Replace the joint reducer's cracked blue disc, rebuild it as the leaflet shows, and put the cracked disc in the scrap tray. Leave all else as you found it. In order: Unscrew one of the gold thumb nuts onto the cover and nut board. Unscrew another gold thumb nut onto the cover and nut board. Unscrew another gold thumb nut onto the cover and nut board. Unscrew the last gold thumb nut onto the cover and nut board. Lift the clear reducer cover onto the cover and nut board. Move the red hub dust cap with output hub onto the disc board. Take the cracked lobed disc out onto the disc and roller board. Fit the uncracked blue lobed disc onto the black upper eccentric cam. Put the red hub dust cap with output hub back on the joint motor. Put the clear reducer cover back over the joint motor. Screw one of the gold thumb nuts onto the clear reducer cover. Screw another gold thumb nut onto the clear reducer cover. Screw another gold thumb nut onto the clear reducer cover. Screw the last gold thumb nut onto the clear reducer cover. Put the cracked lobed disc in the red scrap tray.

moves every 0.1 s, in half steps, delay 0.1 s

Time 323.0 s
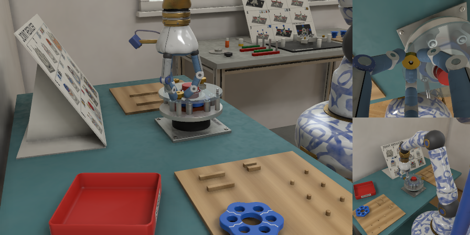C521 R500563455500600500553500585020t500482647i515509646m483510646e573465460

R502500499t500509496i488496495m510493495
R502500499500498500500t500503499i496499499m504497499
R503500501500496500500t500499500i501500500m499500500
R501500502500486500500t500499500i501501500m499500500
R500500500500448500500t500499499i501501499m498501499e497500514
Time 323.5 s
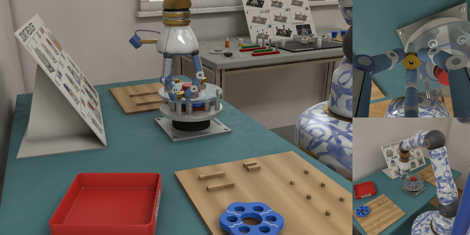C521 R500563455500600500552500586023t500481647i517509647m483510647e573465460

R500500500502408499500t500498500i501502500m498501500
R500498500502388499500t500495500i504502500m496503500
R500498500500382500500t500495500i504502500m497502500
R500500500500380500500i503502500
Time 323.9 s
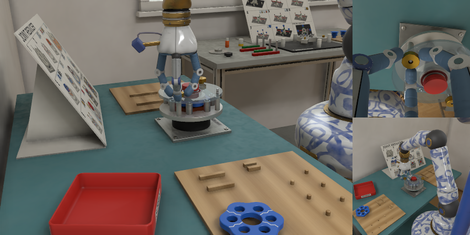C521 R500563455500600501496499600028t500478647i518511646m480511646e573465462

R500500500500378500500t500499500
R500500500500380500500
R500500500500378500500
R500500500500380500500
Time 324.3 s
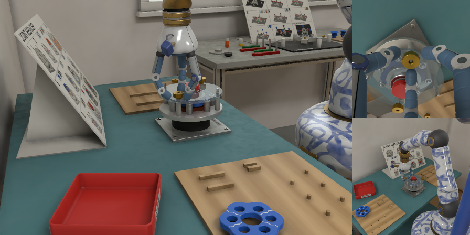C521 R500563455500600500420500560034t500475647i521512646m478513646e572465465

R500498500502378499500
R500498500502380499500
R500500500500380500500e499504524
R500500500500380500500
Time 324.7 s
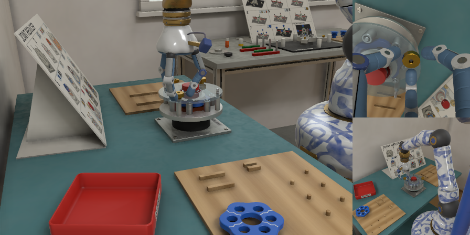C521 R500563455500600501403500474034t500475647i521512646m478513646e572465469

R499500503500382500500
R500500500501380502500
R500500500501378502500
R500498500500380500500
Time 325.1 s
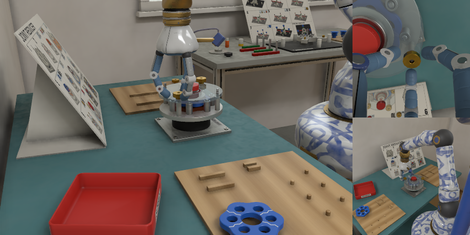C521 R500563455500600500460500408034t500475647i521512646m478513646e572466473

R500500500502380499500
R500500500503380501500
R500500500500380500500e493508530
R501500502500380500500
